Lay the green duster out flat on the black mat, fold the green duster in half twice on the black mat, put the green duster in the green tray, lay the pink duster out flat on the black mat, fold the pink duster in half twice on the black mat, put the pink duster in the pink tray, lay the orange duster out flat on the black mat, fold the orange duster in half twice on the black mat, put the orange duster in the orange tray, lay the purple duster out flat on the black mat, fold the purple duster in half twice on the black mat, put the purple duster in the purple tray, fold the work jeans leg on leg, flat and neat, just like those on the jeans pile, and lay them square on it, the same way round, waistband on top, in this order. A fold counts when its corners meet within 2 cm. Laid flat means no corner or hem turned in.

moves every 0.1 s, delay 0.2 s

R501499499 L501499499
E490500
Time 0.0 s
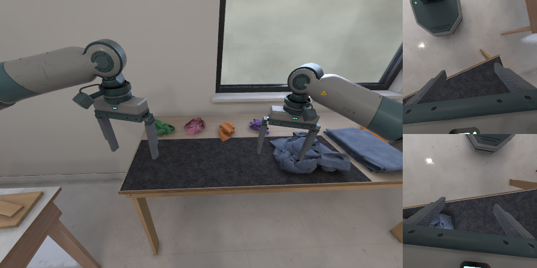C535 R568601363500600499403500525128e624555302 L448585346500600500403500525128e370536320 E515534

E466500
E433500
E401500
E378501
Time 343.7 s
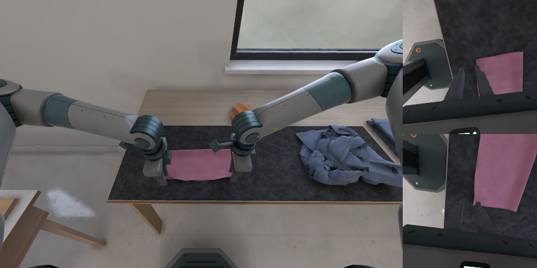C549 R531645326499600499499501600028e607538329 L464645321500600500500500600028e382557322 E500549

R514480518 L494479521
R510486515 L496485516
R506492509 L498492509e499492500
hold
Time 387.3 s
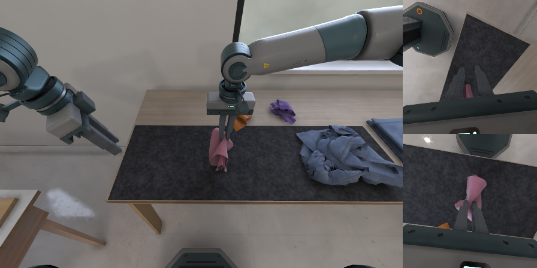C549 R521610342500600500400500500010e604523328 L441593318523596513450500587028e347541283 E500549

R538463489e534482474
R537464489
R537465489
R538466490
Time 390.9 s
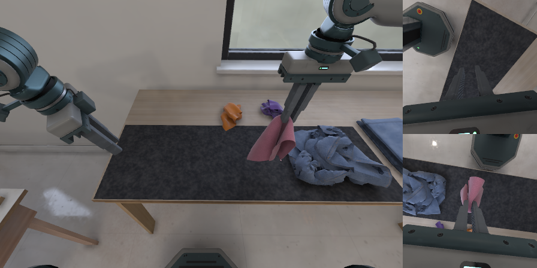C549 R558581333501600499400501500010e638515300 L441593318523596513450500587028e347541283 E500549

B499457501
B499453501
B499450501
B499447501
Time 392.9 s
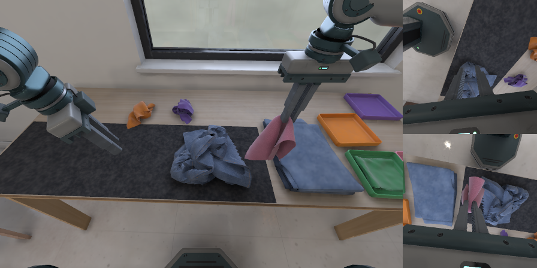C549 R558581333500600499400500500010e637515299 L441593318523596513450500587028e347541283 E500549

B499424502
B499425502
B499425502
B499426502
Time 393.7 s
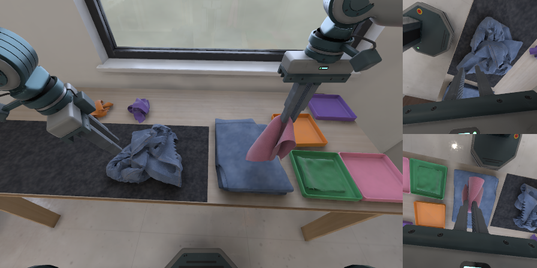C549 R558581333500600499400500500010e637515299 L441593318523597513450500587028e346541283 E500549

B499434502
B499437502
B499440502
B499442502
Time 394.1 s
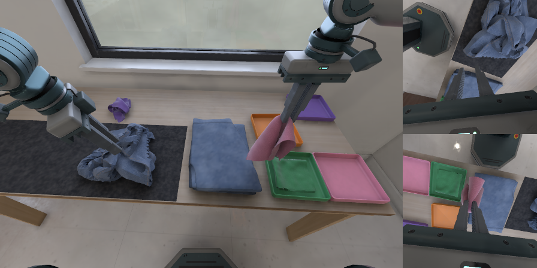C549 R558581333500600499400500500010e637515300 L441593318523597513450500587028e346541283 E500549

B499444501
B499447501
B499451501
B499454502
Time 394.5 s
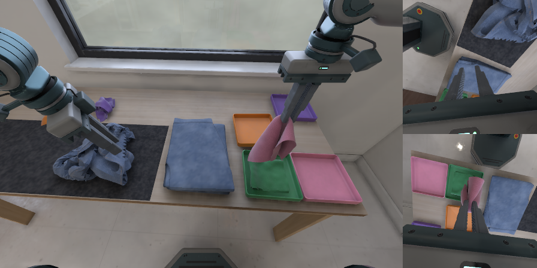C549 R558581333500600499400500500010e637515300 L441593318523597513450500587028e346541283 E500549

B499457501
B499461501
B499464501
B500468501
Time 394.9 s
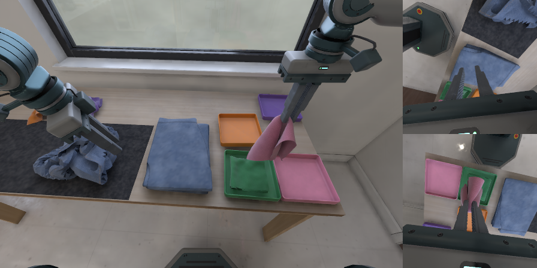C549 R558581333500600499400500500010e637515300 L441593318522597513450500587028e346541283 E500549

B500471501
B500475501
B499479501
B499484500
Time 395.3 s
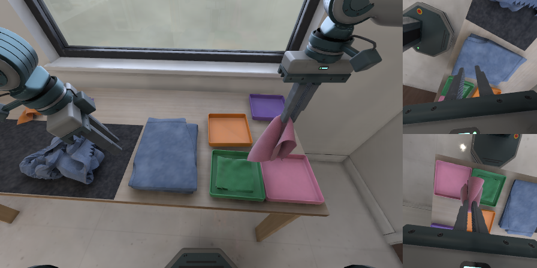C549 R558581333500600499400500500010e637515299 L441593318522597513450500587028e346541283 E500549

B500488500
B500491500
hold
hold
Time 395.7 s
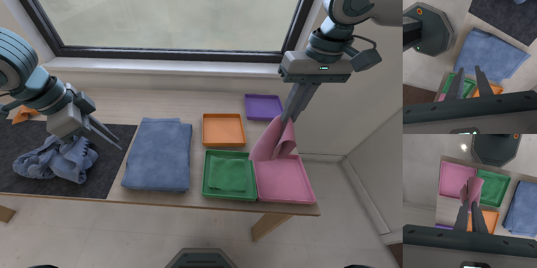C549 R558581333500600499400500500010e637515300 L441593318523597513450500587028e346541283 E500549

hold
hold
hold
hold
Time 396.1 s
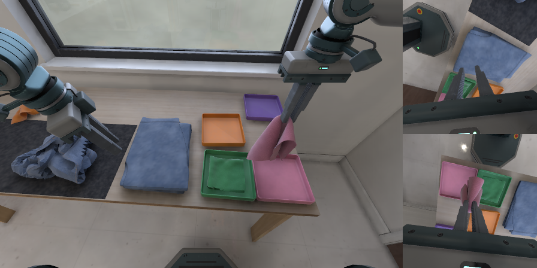C549 R558581333500600499400500500010e637515300 L441593318523596513450500587028e347541283 E500549

hold
hold
hold
hold
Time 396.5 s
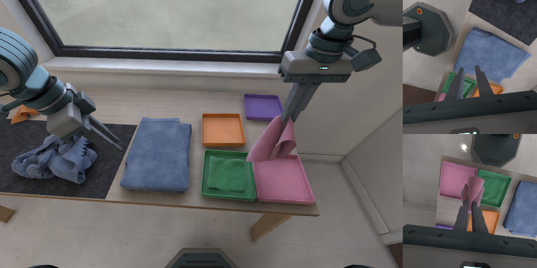C549 R558581333500600499400500500010e637515299 L441593318523596513450500587028e346541283 E500549

hold
hold
hold
hold
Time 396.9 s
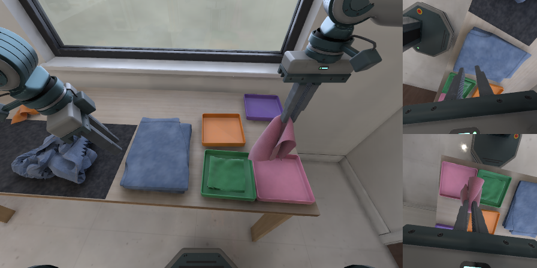C549 R558581333500600499400500500010e637515299 L441593318523596513450500587028e346541283 E500549

hold
hold
hold
hold
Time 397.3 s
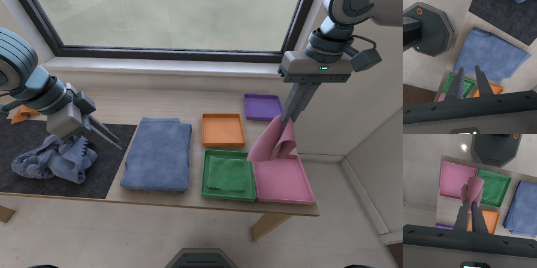C549 R558581333500600499400500500010e637515299 L441593318523596513450500587028e346541283 E500549

hold
hold
hold
hold
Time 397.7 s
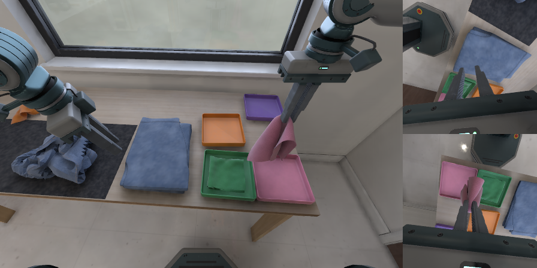C549 R558581333500600499400500500010e637515299 L441593318523596513450500587028e346541283 E500549

hold
hold
hold
hold
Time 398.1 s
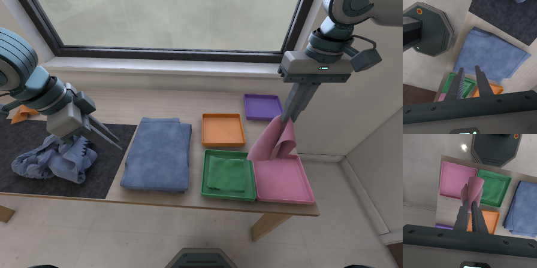C549 R558581333500600499400500500010e637515299 L441593318523596513450500587028e346541283 E500549

hold
hold
hold
hold
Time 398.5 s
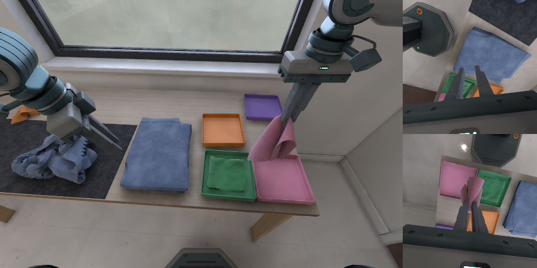C549 R558581333500600499400500500010e637515299 L441593318523596513450500587028e346541283 E500549

hold
hold
hold
hold
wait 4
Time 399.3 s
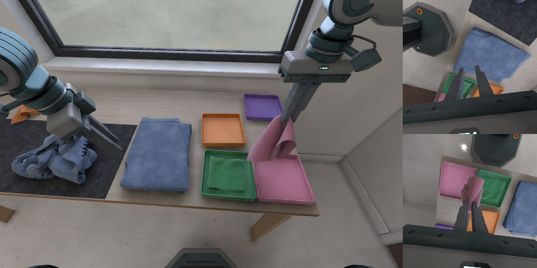C549 R558581333500600499400500500010e637515299 L441593318523596513450500587028e346541283 E500549

hold
R509501498
R520503497
R534505496500501500500
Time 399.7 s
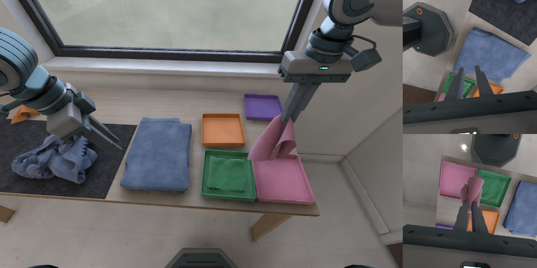C549 R558581333500600499400500500010e637515299 L441593318523596513450500587028e346541283 E500549

R544506495
R550508494500502500500e530520467
R550510493
R549513492
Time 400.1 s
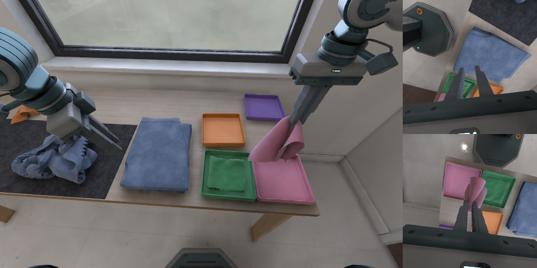C549 R568583332500600499400500500010e646520291 L441593318523596513450500587028e346541283 E500549

R548516492500502499500
R546520491
R545525491500502499500
R543529492
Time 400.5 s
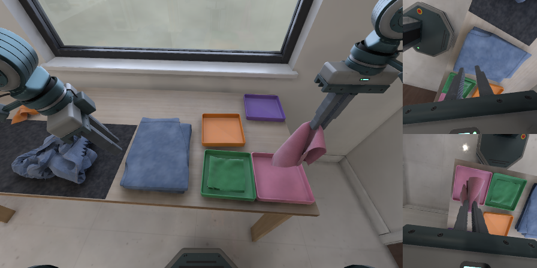C549 R583587330500600499400500502010e655528280 L441593318523596513450500587028e346541283 E500549

R541533494500502499500
R537536496e514522472
R533540496500502498500
R528543497500502494500
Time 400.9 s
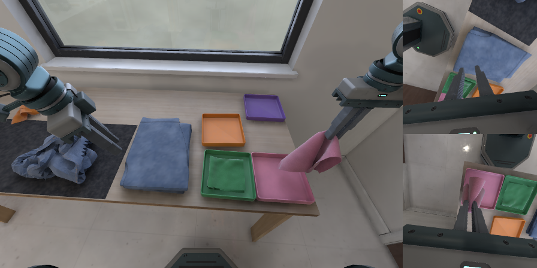C549 R597597329500600499400500504010e660537270 L441593318523596513450500587028e346541283 E500549

R524545497500501489500
R518539497500500488500
R511531497500500490500
R506518498500500494500
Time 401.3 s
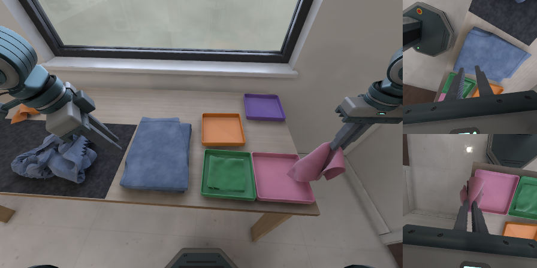C549 R606610328507600498400507506010e662541268 L441592318523596513450500587028e346540283 E500549

hold
hold
hold
hold
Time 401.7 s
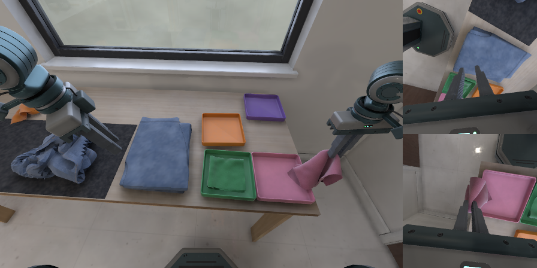C549 R608616328514599498401514506010e661542269 L441592318523597513450500587028e346540283 E500549

hold
hold
R499499499
hold
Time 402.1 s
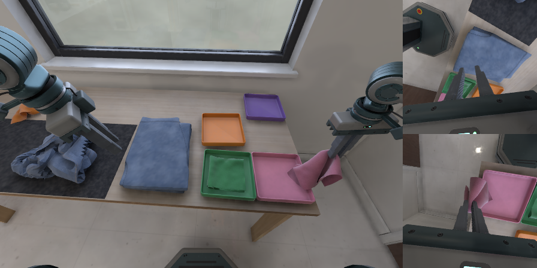C549 R608616328514599498401514506010e661542269 L441592318523597513450500587028e346540283 E500549

hold
R499499499
hold
hold
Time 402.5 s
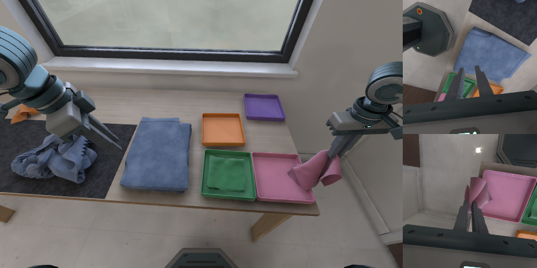C549 R608616328514599498401514506010e661542270 L441592318523597513450500587028e346540283 E500549

R497489499501500502500
R493477500501500504500e500491498
R488464501501500506500
R484454501500500508500
R480449501500500509500
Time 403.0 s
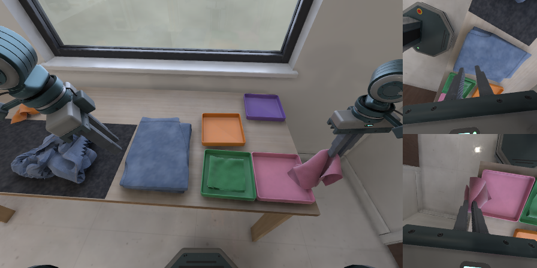C549 R607613328511599499401511506010e661541269 L441593318523597513450500587028e346540283 E500549

R477446500500500509500
R475447500
R473449500e490475515
R470450500
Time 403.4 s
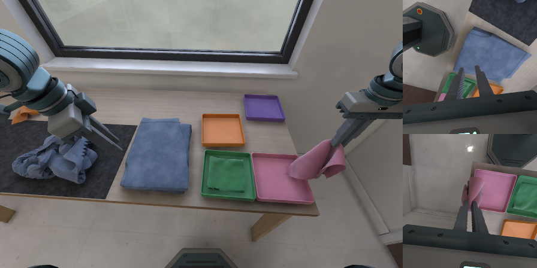C549 R601598328502600499400502506010e661537269 L441594318523597513450500587028e346541283 E500549

R467451501
R464452499
R463455497
R460459495500501501500
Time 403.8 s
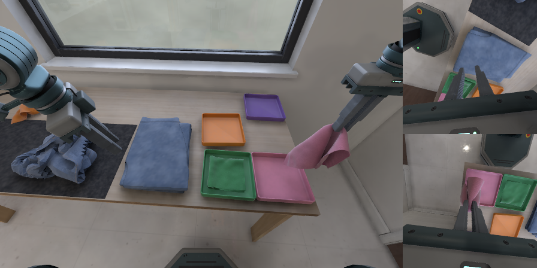C549 R592582329501600499400501506010e656526276 L441592318523597513450500587028e346540283 E500549

R458463494500503501500e477466524
R455466495500504501500
R454468496500505500500
R452470496500506500500
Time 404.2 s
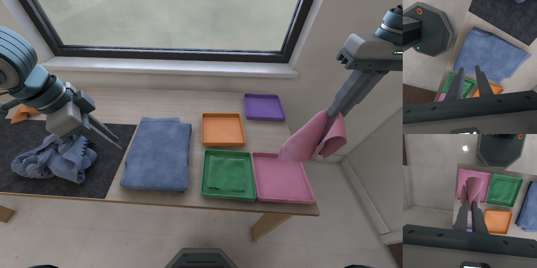C549 R579569328500600500400500508010e649516283 L441593318523597513450500587028e346540283 E500549

R451471495500506500500e467465524
R450473494500507501500
R450475493500506501500
R449479492500506501500e462469521
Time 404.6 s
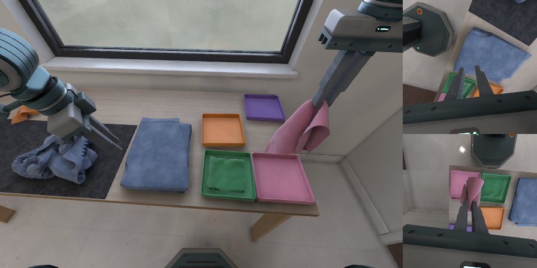C549 R564560327501600500401501514010e639506291 L441593318523597513450500587028e346541283 E500549

R450482492500506501500
R456487493
R466491494500504500500
R479495496
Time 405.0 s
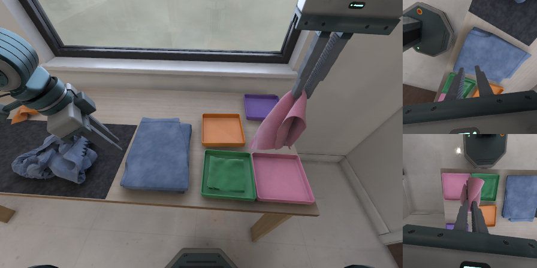C549 R549554325501600499402501521010e627496297 L441593318523597513450500587028e347541283 E500549

hold
hold
R501499498500500501500
hold
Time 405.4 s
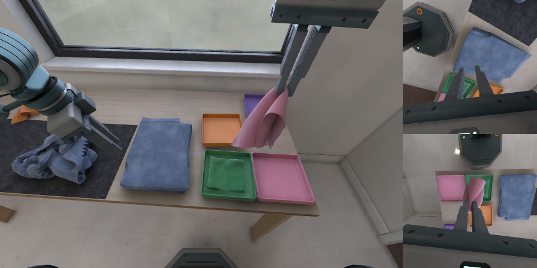C549 R542552324501600499403501523010e623494299 L441593318523596513450500587028e347541283 E500549

hold
hold
hold
hold
